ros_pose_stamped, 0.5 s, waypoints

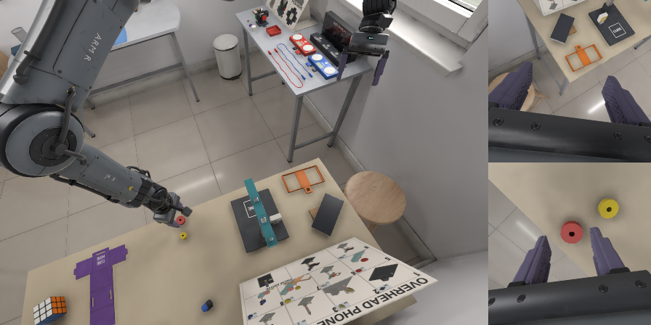R 8 -522 53, 0 0 -100, 40 -92 0, 54. L 374 82 334, 15 -71 -69, -98 -21 0, 94. Base. Camera 407 -561 818, -34 39 -86, 85 51 -10
right_pose: {position: {x: 0.0083, y: -0.5220, z: 0.0528}, orientation: {x: 0.979, y: 0.202, z: 0.002, w: 0.000}}
right_gripper: {position: 0.0537}
left_pose: {position: {x: 0.3735, y: 0.0820, z: 0.3343}, orientation: {x: 0.713, y: -0.579, z: 0.308, w: 0.248}}
left_gripper: {position: 0.0940}
base: {forward: 0.0000, left: 0.0000, turn_left: 0.000}

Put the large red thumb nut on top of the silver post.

right_pose: {position: {x: 0.0073, y: -0.5281, z: 0.0174}, orientation: {x: 0.979, y: 0.202, z: 0.002, w: 0.000}}
left_pose: {position: {x: 0.3735, y: 0.0821, z: 0.3344}, orientation: {x: 0.713, y: -0.579, z: 0.308, w: 0.248}}
base: {forward: -0.0001, left: -0.0002, turn_left: 0.000}
